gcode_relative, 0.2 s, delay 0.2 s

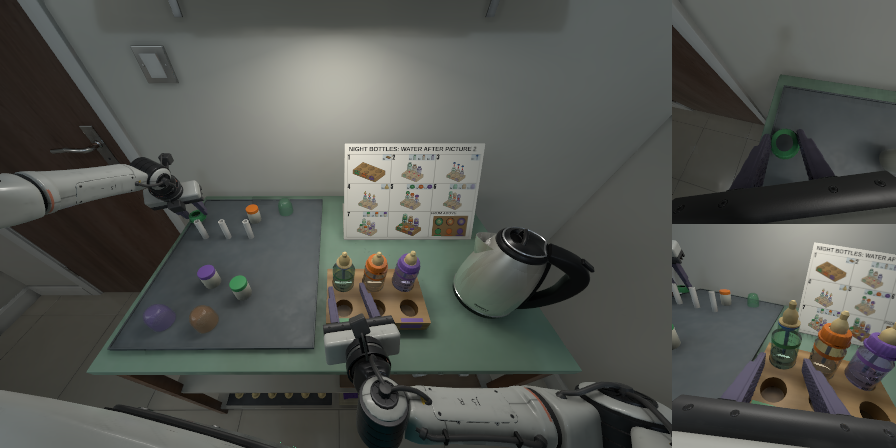R 421 47 71, 85 31 -42, 34 -94 0, 63. L 613 603 56, 42 27 -87, 54 -84 0, 45. Base. Head 12 44. Camera 150 17 557, 70 15 -69, 21 -98 0

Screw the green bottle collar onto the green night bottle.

T1 G91 G1 X15.8 Y5.6 Z-0.1
T2 G91 G1 X-2.2 Y-38.7 Z24.3 A-0.4 B-0.2 C-4.8 S42.9
